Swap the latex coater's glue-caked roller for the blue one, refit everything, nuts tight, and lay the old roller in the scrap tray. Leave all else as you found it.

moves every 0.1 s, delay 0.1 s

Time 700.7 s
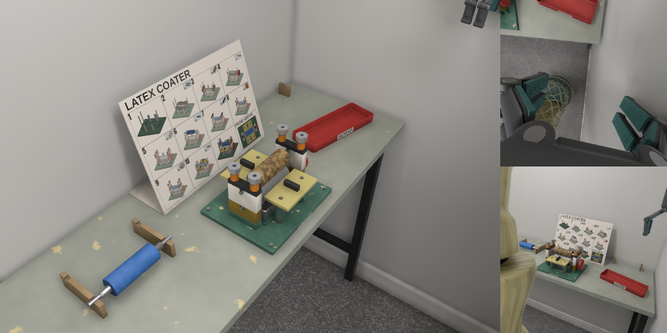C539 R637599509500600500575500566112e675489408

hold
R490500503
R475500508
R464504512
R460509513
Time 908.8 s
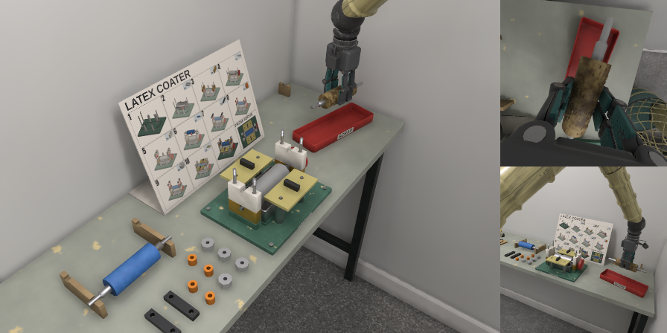C539 R561666534501600499564499423042e597529448

R500528500501501501500
R499513497
hold
hold
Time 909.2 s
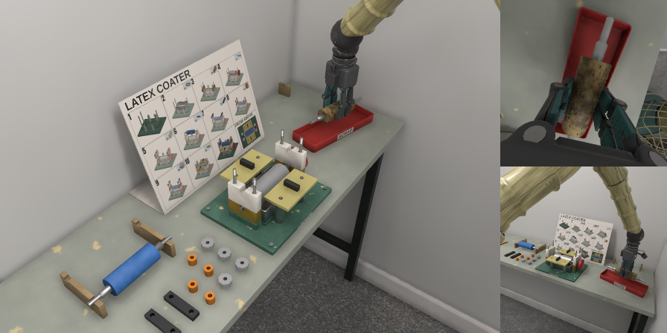C539 R562677535500600500563500422042e595536453

R498497498
hold
R500499500
R500505499
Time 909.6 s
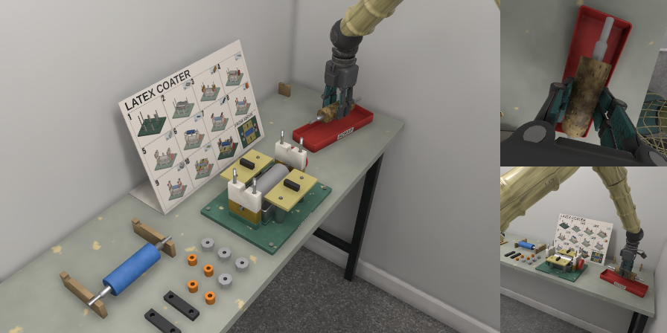C539 R562677534500600500563500422042e595536453

R498516498500501500500
R498523499
R500524500
R501518500
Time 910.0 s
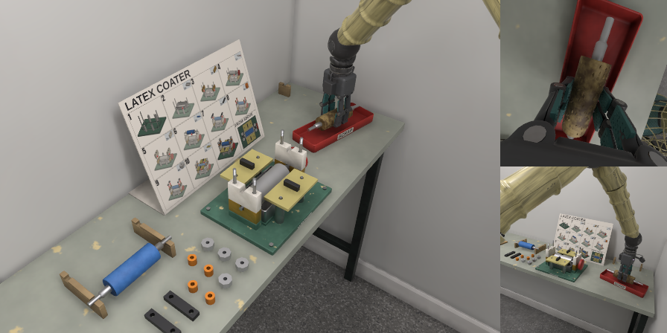C539 R561685534500600500562500422042e593540456

R501510499
R500503498
hold
R499500498
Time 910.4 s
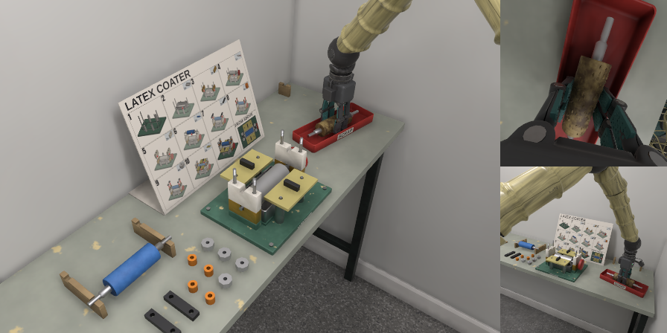C539 R561689534500600500562500422042e592543458

hold
hold
R499501499500500500515
R499501499500500500506
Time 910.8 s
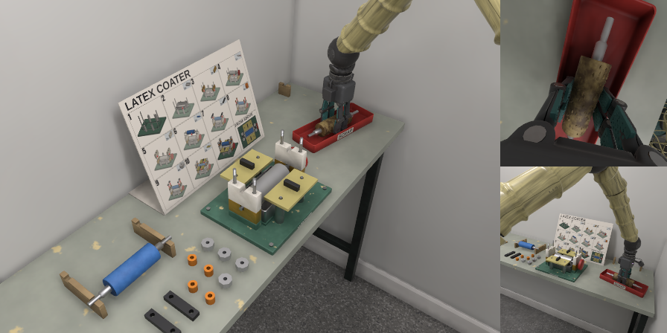C539 R561689534500600500562500422042e592543458

hold
hold
R502494500
R502484500
